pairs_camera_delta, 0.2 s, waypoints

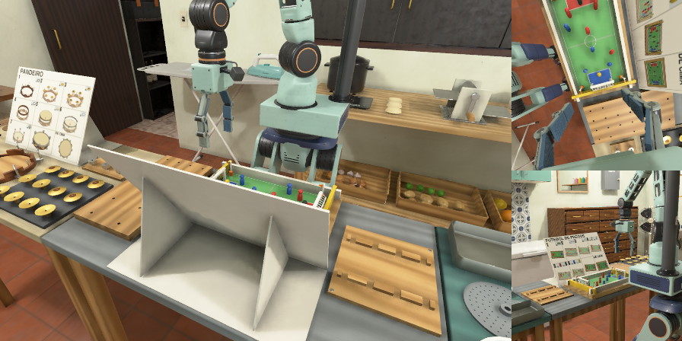R -104 -97 753, -1 87 50, -42 45 -79, 106. Base. Camera 1296, 1 -86 -50

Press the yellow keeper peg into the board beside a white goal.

position x=-10 y=-19 z=+2 grip=+32 | base forward=+0 left=+0 turn_left=+0.0
